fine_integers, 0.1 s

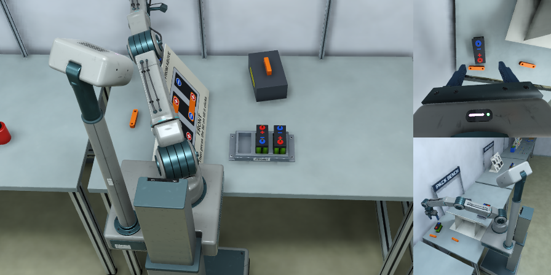R 720 220 200, -1 -1 -100, -96 -29 1, 76. Base. Camera -894 -258 1660, 61 10 -79, 10 -99 -5
72015,22029,19956,25129,-18723,-7,7573,0,0,0

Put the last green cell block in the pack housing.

72929,22085,15913,25187,-18733,28,7573,-2,1,-2
